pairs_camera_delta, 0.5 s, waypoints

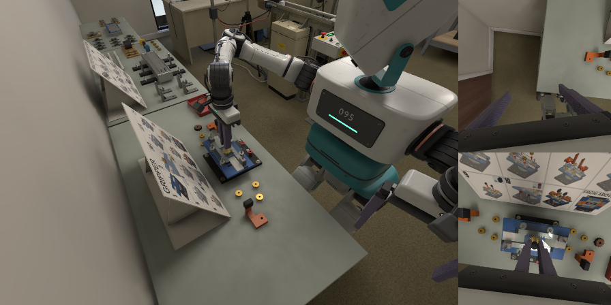R -12 -33 775, 5 68 73, -51 -61 61, 16. L 324 180 418, 5 68 73, -70 -50 51, 128. Base. Camera 651, -5 -68 -73

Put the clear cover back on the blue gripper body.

R: position x=+1 y=+12 z=+13 grip=-16 | base forward=+0 left=+0 turn_left=+0.0
